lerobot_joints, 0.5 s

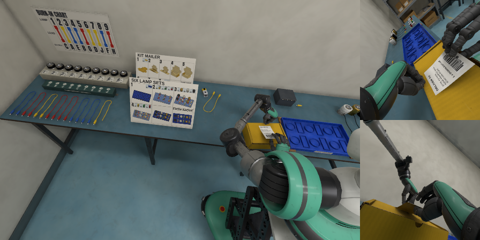R joints 12 25 -75 99 -99 -79 115, 396 -6 917, 96 6 -28, 28 -11 95, 17, tips 16 30 124, 21 61 125, 4 62 126, -12 62 122, -27 64 109. L joints 52 18 -49 72 74 -74 -53, 519 2 892, 0 -1 -100, -4 100 -1, 0, tips 14 -46 123, 22 -51 126, 5 -49 125, -12 -51 122, -28 -53 109. Torso joints 317. Base. Camera -142 527 1746, 58 2 -82, 10 -99 5
{"right_j1.pos": 12.3, "right_j2.pos": 24.9, "right_j3.pos": -74.8, "right_j4.pos": 99.2, "right_j5.pos": -98.5, "right_j6.pos": -79.4, "right_j7.pos": 115.0, "right_grip.pos": 17, "right_thumb_x.pos": 15.6, "right_thumb_y.pos": 29.8, "right_thumb_z.pos": 123.6, "right_index_x.pos": 21.2, "right_index_y.pos": 61.4, "right_index_z.pos": 125.3, "right_middle_x.pos": 4.2, "right_middle_y.pos": 61.6, "right_middle_z.pos": 125.5, "right_ring_x.pos": -12.2, "right_ring_y.pos": 61.8, "right_ring_z.pos": 121.5, "right_little_x.pos": -27.3, "right_little_y.pos": 63.8, "right_little_z.pos": 109.5, "left_j1.pos": 52.1, "left_j2.pos": 17.6, "left_j3.pos": -49.4, "left_j4.pos": 71.8, "left_j5.pos": 74.4, "left_j6.pos": -73.6, "left_j7.pos": -53.3, "left_grip.pos": 0, "left_thumb_x.pos": 14.4, "left_thumb_y.pos": -45.5, "left_thumb_z.pos": 122.7, "left_index_x.pos": 21.5, "left_index_y.pos": -50.7, "left_index_z.pos": 125.5, "left_middle_x.pos": 5.1, "left_middle_y.pos": -49.2, "left_middle_z.pos": 124.5, "left_ring_x.pos": -12.3, "left_ring_y.pos": -51.2, "left_ring_z.pos": 121.8, "left_little_x.pos": -27.8, "left_little_y.pos": -52.6, "left_little_z.pos": 108.9, "t1.pos": 316.7, "forward.pos": 0.0, "left.pos": 0.0, "turn_left.pos": 0.0}

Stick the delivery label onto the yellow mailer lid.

{"right_j1.pos": 10.8, "right_j2.pos": 45.8, "right_j3.pos": -72.1, "right_j4.pos": 122.2, "right_j5.pos": -86.4, "right_j6.pos": -70.5, "right_j7.pos": 106.3, "right_grip.pos": 14, "right_thumb_x.pos": 14.7, "right_thumb_y.pos": 33.2, "right_thumb_z.pos": 124.0, "right_index_x.pos": 21.6, "right_index_y.pos": 61.3, "right_index_z.pos": 125.6, "right_middle_x.pos": 4.2, "right_middle_y.pos": 61.5, "right_middle_z.pos": 125.5, "right_ring_x.pos": -12.9, "right_ring_y.pos": 62.4, "right_ring_z.pos": 121.5, "right_little_x.pos": -27.0, "right_little_y.pos": 63.9, "right_little_z.pos": 109.4, "left_j1.pos": 51.9, "left_j2.pos": 17.5, "left_j3.pos": -49.6, "left_j4.pos": 71.3, "left_j5.pos": 74.0, "left_j6.pos": -73.3, "left_j7.pos": -53.6, "left_grip.pos": 0, "left_thumb_x.pos": 18.9, "left_thumb_y.pos": -70.2, "left_thumb_z.pos": 109.8, "left_index_x.pos": 19.3, "left_index_y.pos": -33.7, "left_index_z.pos": 117.6, "left_middle_x.pos": 4.6, "left_middle_y.pos": -42.9, "left_middle_z.pos": 121.1, "left_ring_x.pos": -12.3, "left_ring_y.pos": -51.4, "left_ring_z.pos": 121.7, "left_little_x.pos": -27.7, "left_little_y.pos": -52.5, "left_little_z.pos": 108.9, "t1.pos": 316.4, "forward.pos": 0.0, "left.pos": 0.0, "turn_left.pos": 0.0}
